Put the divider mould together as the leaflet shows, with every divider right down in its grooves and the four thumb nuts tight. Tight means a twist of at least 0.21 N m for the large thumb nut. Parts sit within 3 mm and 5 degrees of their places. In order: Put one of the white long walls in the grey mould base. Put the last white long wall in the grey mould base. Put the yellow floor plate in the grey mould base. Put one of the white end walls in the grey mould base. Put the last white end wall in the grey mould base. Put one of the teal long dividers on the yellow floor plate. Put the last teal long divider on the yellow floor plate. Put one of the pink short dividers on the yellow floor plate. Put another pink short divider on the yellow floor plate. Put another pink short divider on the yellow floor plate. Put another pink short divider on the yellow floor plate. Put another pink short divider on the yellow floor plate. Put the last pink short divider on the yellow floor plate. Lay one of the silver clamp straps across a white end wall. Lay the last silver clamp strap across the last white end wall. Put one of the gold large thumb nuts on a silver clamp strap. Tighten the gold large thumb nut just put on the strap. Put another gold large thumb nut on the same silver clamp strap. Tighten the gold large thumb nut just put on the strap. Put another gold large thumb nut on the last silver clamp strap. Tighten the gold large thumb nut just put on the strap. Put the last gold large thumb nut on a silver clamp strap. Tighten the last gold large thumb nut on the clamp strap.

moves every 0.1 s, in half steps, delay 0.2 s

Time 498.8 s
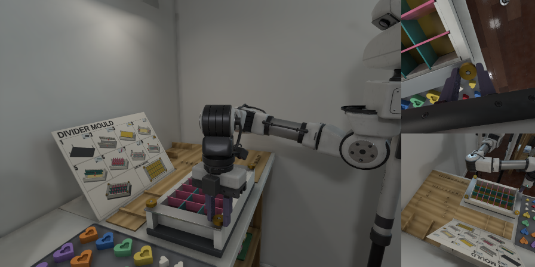C514 R509578360500600500585500447029e537535445

R500500500500544500500
R500500500500572500500
R500500500500592500500
R500500500500604500500
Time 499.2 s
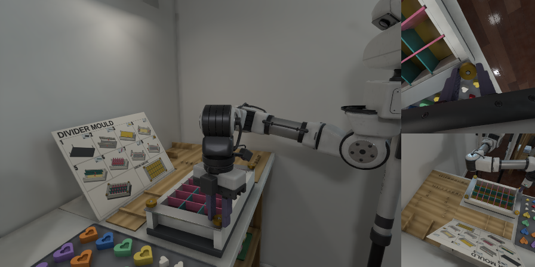C514 R509578360500600500559500419029e538533445

R502500500500608500500
R502500500500608500500
R502500500500608500500
R502500500500608500500
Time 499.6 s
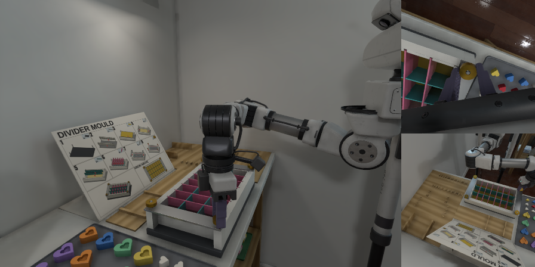C514 R509578360500600500497500400029e539528445

R502500500500608500500
R502500500500608500500
R502500500500608500500
R502500500498608500500
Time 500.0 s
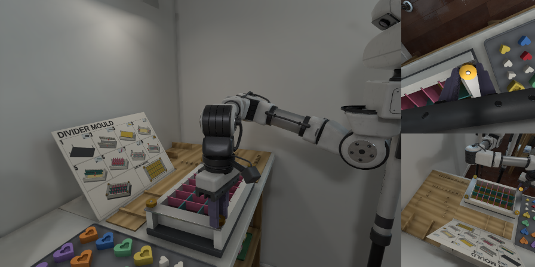C514 R509578360500600500428500431029e540522445

R502500500498608500500e508484500
R502500500500608500500e504496499
R502500500500608498500
R502500500500608498500e498504500
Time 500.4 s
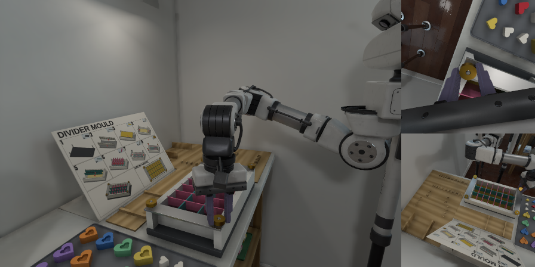C514 R509578360499600500400499510028e542518445

R502500500500608500500e499504502
R502502500500610500500
R502502500500610500492e500502500
R502502500500610500500e498506500
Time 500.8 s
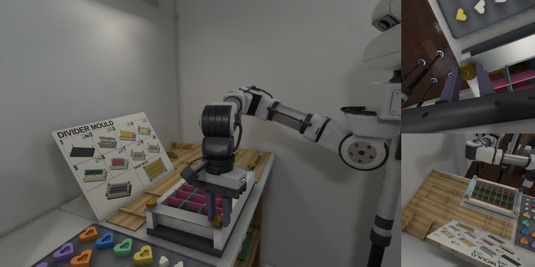C514 R509578360499600500428500569028e542517444

R500502498500610500492e500500500
R500500498500610500500e498504500
R500500500500610500492
R500500500500610500500e498502500
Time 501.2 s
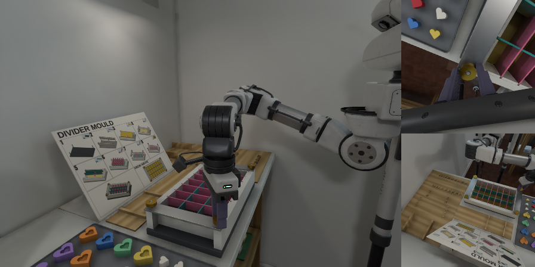C514 R509579361499600500497500600028e542518444

R500500500500610500500e499506502
R500500500500610500500
R498500499500604500500e498506500
R500500500500586500500e496512501
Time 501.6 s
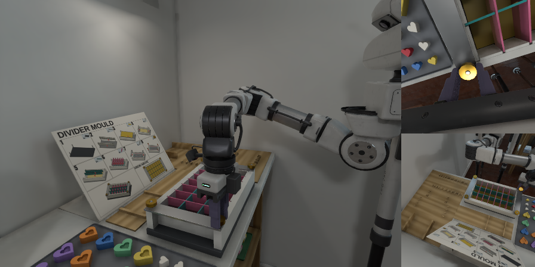C514 R509579361500600501574500567029e542517444

R500500502500566500500
R500500502500538500500
hold
hold
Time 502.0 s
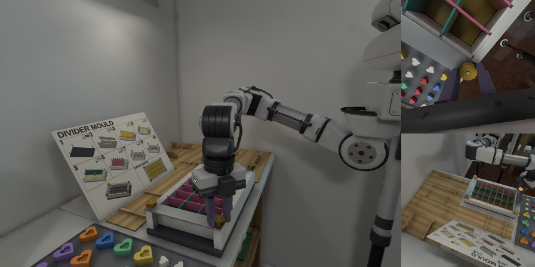C514 R509579361500600501594500535029e542518444

hold
R500500500500508500500
R500500500500516500500
R500500500500518500500
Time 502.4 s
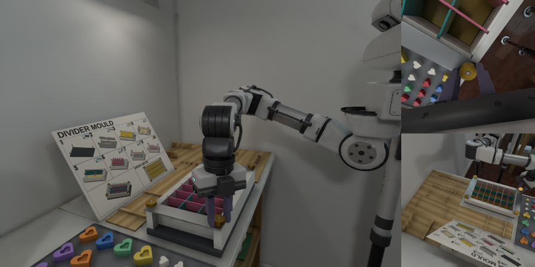C514 R509579360500600500595500532029e542518444

R498500500500518500500
R498500500500520500500
R500500500500520500500
hold
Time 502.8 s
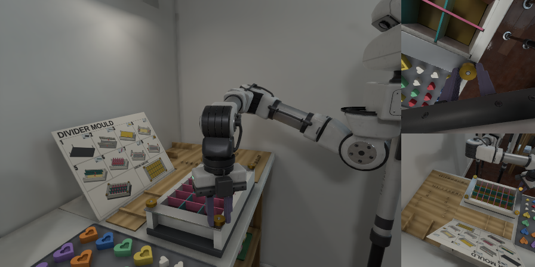C514 R509579361500600500598500519028e543516444

hold
hold
R500500500500508500500
R500500500500516500500
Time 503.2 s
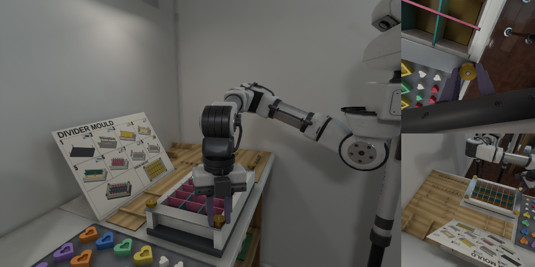C514 R509579361500600500599500514028e543515444

R500500500500518500500e500500500
R500498500500520500500
R500498498500522500500
R498498499500522500500
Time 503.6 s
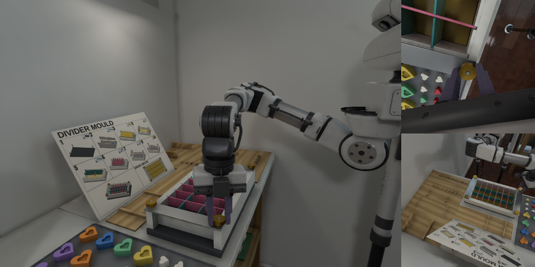C514 R509579360500600500600500503028e543515444

hold
hold
hold
R498498500500504500515
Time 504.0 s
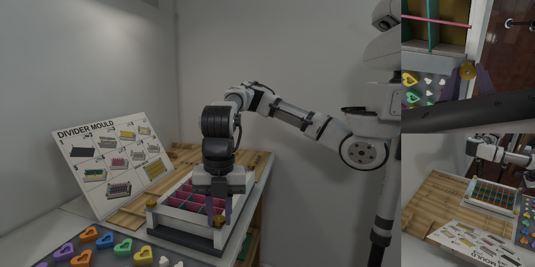C514 R509579360501600500600500495028e543514444

R498498500500504500510
hold
R500500500
hold
hold
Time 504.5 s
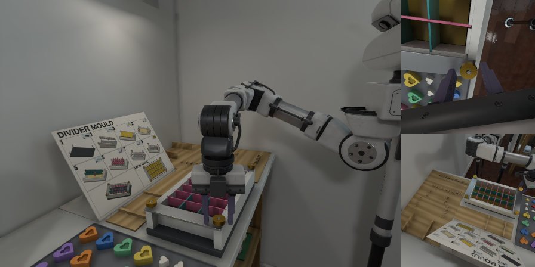C514 R509578360500600500600500493038e543514443

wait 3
R500490502
R500478502500500500504
R500468502
R502464501500498500506
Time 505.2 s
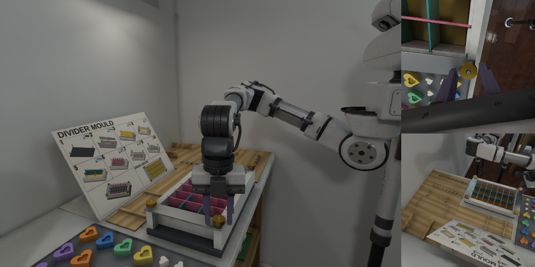C514 R509577361500600500600500493038e544513444

R502462501500492500500
R501460504500488500500
R497464511500482500500
R495468520500478500503
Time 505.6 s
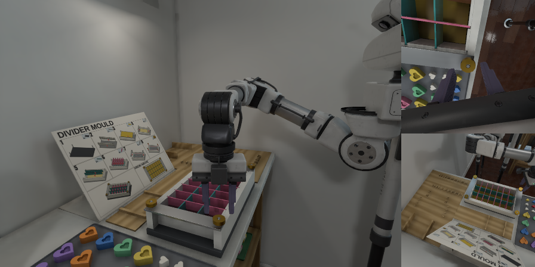C514 R509570361500600500600500496044e545510444

R489472532500472500500
R486472543500466500500
R482470550500462500500e514516530
R482470552500462500503
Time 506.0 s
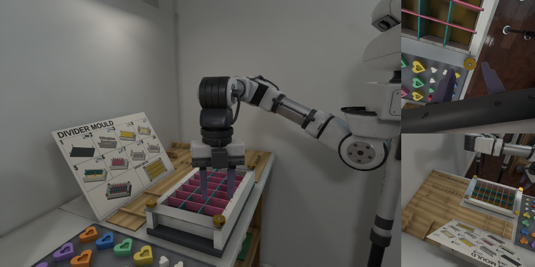C514 R508563366500600500599500514047e548510447

R483472554500462500500
R483474554500462500500
R483474554500462502500
R483474554502464501503
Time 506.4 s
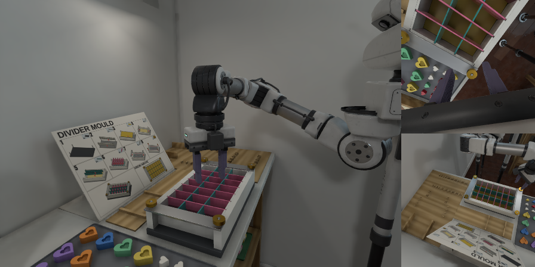C514 R504557377500600500592500540050e551514453

R482476552502464500500
R483478548500462500500
R485476549500462500500
R488474550500462500503
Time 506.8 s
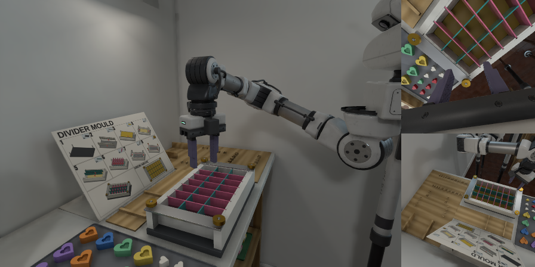C514 R500552388500600500578500563053e554516457

R486472551502462500500e519490512
R484472551502462500500e523482509
R485472553500462500500
R486472551500464500503
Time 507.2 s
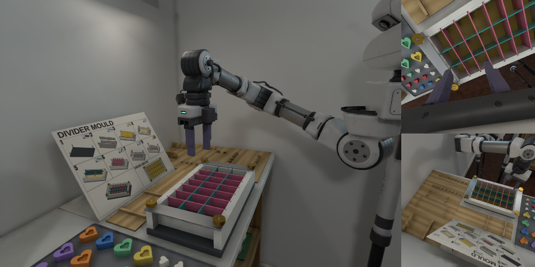C514 R497546398500600500558500582056e558514460

R484474551500466500500
R485474547500468502500e512488505
R487478538500472502500
R488482528502478500500
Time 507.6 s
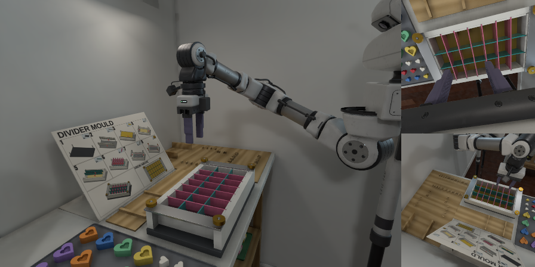C514 R494541408500600500535500594059e560514462

R490490519500486500500
R495494514500492500500
hold
hold
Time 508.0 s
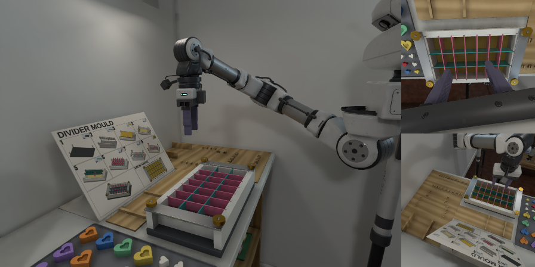C514 R492537414499600500522500598059e560514462

hold
hold
hold
hold
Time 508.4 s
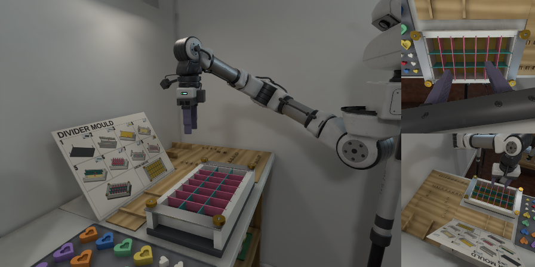C514 R492537414500600500521500598059e561513462

hold
hold
hold
hold
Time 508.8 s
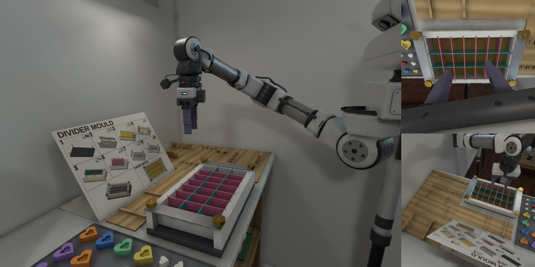C514 R492537414500600500521500598059e561513462

hold
hold
hold
hold
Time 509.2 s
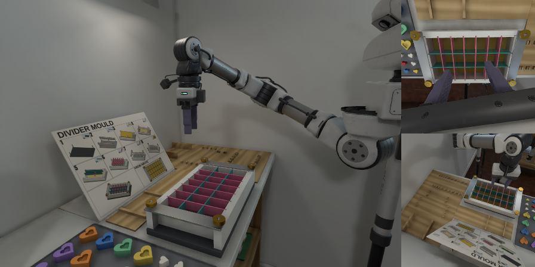C514 R492537414500600500521500598059e561513462

done
